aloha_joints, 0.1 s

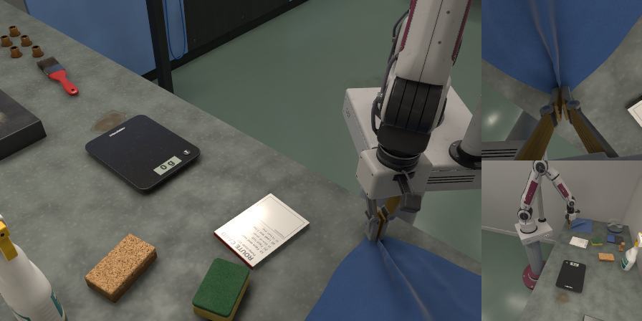R joints -64 21 124 0 35 144, 199 360 878, 0 0 -100, 99 16 0, 2. Camera 466 876 1523, -3 -75 -67, -100 5 -1
[-1.109, 0.371, 2.164, 0.002, 0.607, 2.515, 0.01]

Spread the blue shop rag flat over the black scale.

[-1.066, 0.313, 2.168, -0.027, 0.660, 2.434, 0.00]
